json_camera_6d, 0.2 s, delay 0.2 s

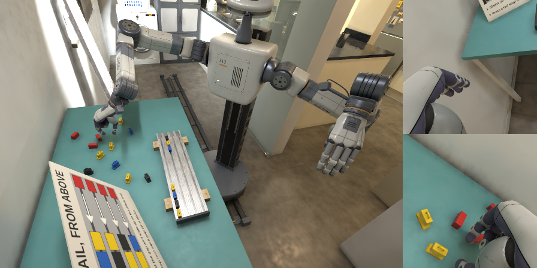R -400 -8 862, -6 75 66, -98 8 -18, 14, tips 15 26 124, 15 68 125, 6 44 74, -10 40 66, -21 38 59. L 374 66 606, -7 75 66, 54 -53 66, 96, tips 15 12 123, 21 -106 124, 4 -106 125, -13 -107 122, -28 -104 102. Base. Camera 663, 7 -75 -66
{"right": {"position": [-0.400, -0.008, 0.862], "rotation": [0.189, 0.657, -0.730, -0.980, 0.079, -0.183], "gripper": 0.014, "thumb": [0.015, 0.026, 0.124], "index": [0.015, 0.068, 0.125], "middle": [0.006, 0.044, 0.074], "ring": [-0.010, 0.040, 0.066], "little": [-0.021, 0.038, 0.059]}, "left": {"position": [0.374, 0.066, 0.606], "rotation": [-0.839, -0.399, 0.371, 0.540, -0.526, 0.657], "gripper": 0.096, "thumb": [0.015, 0.012, 0.123], "index": [0.021, -0.106, 0.124], "middle": [0.004, -0.106, 0.125], "ring": [-0.013, -0.107, 0.122], "little": [-0.028, -0.104, 0.102]}, "base": [0.000, 0.000, 0.000]}

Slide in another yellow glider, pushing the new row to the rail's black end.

{"right": {"position": [-0.400, 0.002, 0.863], "rotation": [0.188, 0.656, -0.731, -0.980, 0.076, -0.185], "gripper": 0.014, "thumb": [0.015, 0.026, 0.124], "index": [0.015, 0.068, 0.125], "middle": [0.006, 0.044, 0.074], "ring": [-0.010, 0.040, 0.065], "little": [-0.021, 0.039, 0.059]}, "left": {"position": [0.374, 0.066, 0.606], "rotation": [-0.839, -0.399, 0.371, 0.540, -0.526, 0.657], "gripper": 0.096, "thumb": [0.015, 0.012, 0.123], "index": [0.021, -0.106, 0.124], "middle": [0.004, -0.106, 0.125], "ring": [-0.013, -0.107, 0.122], "little": [-0.028, -0.104, 0.102]}, "base": [0.000, 0.000, 0.000]}
